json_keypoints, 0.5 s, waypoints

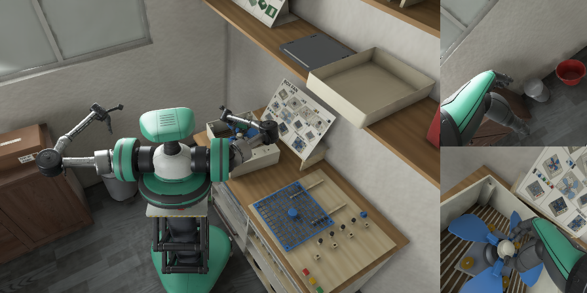R 515 -319 890, 0 1 -100, 41 -91 -1, 39, tips 15 20 124, 24 73 125, 6 73 125, -10 42 63, -21 39 57. L 365 405 1096, 0 0 -100, -91 -42 0, 96, tips 15 12 123, 21 -106 124, 4 -106 125, -13 -107 122, -28 -104 102. Base. Camera -842 -217 2271, 67 1 -74, 1 -100 -1
{"right": {"points": [515.0, -320.3, 1009.5, 503.0, -292.5, 889.8, 526.8, -346.2, 889.3], "thumb": [14.7, 19.7, 124.2], "index": [23.9, 73.5, 125.2], "middle": [6.1, 73.4, 124.9], "ring": [-9.8, 41.6, 62.6], "little": [-21.3, 39.0, 56.7]}, "left": {"points": [365.2, 404.6, 1215.5, 312.9, 380.2, 1095.4, 418.0, 429.4, 1095.7], "thumb": [15.1, 12.0, 123.1], "index": [21.1, -105.7, 124.2], "middle": [4.0, -106.2, 125.3], "ring": [-12.5, -106.9, 121.5], "little": [-28.1, -104.4, 102.2]}, "base": [0.0, 0.0, 0.000]}

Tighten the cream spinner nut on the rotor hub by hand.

{"right": {"points": [512.9, -320.4, 1003.9, 489.6, -309.3, 883.8, 537.7, -329.0, 883.9], "thumb": [15.3, 23.7, 124.2], "index": [23.9, 71.5, 125.2], "middle": [6.1, 71.4, 124.9], "ring": [-9.8, 41.2, 65.3], "little": [-20.8, 39.2, 59.0]}, "left": {"points": [365.0, 404.6, 1215.6, 312.8, 380.2, 1095.4, 417.8, 429.4, 1095.8]}}
